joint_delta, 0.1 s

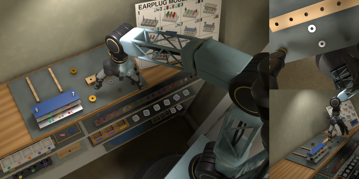R joints -14 6 -13 116 2 58 127, 564 19 89, 0 0 -100, -59 -80 0, 127, tips 0 -76 180, 30 97 175, 0 75 182, -30 98 174. Torso joints 260. Camera 187 508 1108, 25 -44 -86, -74 -66 12

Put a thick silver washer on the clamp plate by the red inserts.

R500500500500500500500525t500486497i500525485m500516497r500521487
